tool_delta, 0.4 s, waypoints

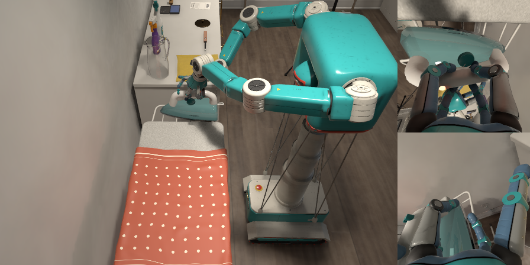R -92 1006 1176, -89 39 -25, 39 92 3, 27, tips 0 -20 123, 96 0 109, 0 20 123, -88 0 116. L -27 949 1082, -19 94 27, -71 6 -71, 36, tips 0 26 123, 28 0 123, 0 -23 123, -23 0 123. Camera 1944, -1 75 66, 100 1 0

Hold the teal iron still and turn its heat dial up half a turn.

R510513485499499496499t500500500i501500500m500500500r488500489 L500499500501501500486t500470482i458500471m500539471r540500470
